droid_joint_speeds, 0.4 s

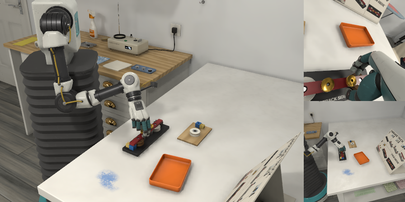R joints 0 14 110 -21 -96 67, 380 -388 62, 1 0 -100, 33 -94 0, 39, tips 15 20 124, 24 74 125, 6 74 125, -10 40 66, -21 39 59. Torso joints 441. Base. Camera 364 -1542 825, 4 88 -47, 100 -4 1

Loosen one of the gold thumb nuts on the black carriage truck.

[0.17, -0.09, -0.19, -0.17, -0.25, 0.36, 0.59, 0.000, 0.000, 0.000, 0.000, 0.000, 0.000, 0.000, 0.000, 0.000, 0.000, 0.000, 0.000, 0.000, 0.000, 0.000, 0.000, 0.000, 0.000, 0.000]
